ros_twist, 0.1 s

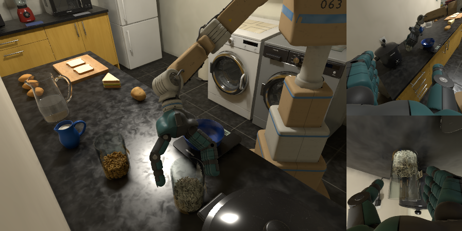R 701 -574 1020, 71 23 -67, -31 95 0, 119, tips 0 -74 181, 43 71 184, 14 71 184, -14 71 184, -43 71 184. L 663 6 1215, 15 -94 -30, -95 -5 -30, 156, tips 0 97 180, 43 -93 183, 14 -93 183, -14 -93 183, -43 -93 183. Camera 1140 -523 1538, -80 -13 -59, -11 99 -7

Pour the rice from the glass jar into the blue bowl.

right_twist: {linear: {x: 0.031, y: 0.012, z: -0.034}, angular: {x: 0.00, y: 0.00, z: 0.00}}
right_gripper: {position: 0.120}
right_thumb: {thumb_x: 0.000, thumb_y: 0.000, thumb_z: 0.000}
right_index: {index_x: 0.000, index_y: 0.000, index_z: 0.000}
right_middle: {middle_x: 0.000, middle_y: 0.000, middle_z: 0.000}
right_ring: {ring_x: 0.000, ring_y: 0.000, ring_z: 0.000}
right_little: {little_x: 0.000, little_y: 0.000, little_z: 0.000}
left_twist: {linear: {x: -0.003, y: 0.002, z: 0.002}, angular: {x: 0.00, y: 0.00, z: 0.00}}
left_gripper: {position: 0.156}
left_thumb: {thumb_x: 0.000, thumb_y: 0.000, thumb_z: 0.000}
left_index: {index_x: 0.000, index_y: 0.000, index_z: 0.000}
left_middle: {middle_x: 0.000, middle_y: 0.000, middle_z: 0.000}
left_ring: {ring_x: 0.000, ring_y: 0.000, ring_z: 0.000}
left_little: {little_x: 0.000, little_y: 0.000, little_z: 0.000}
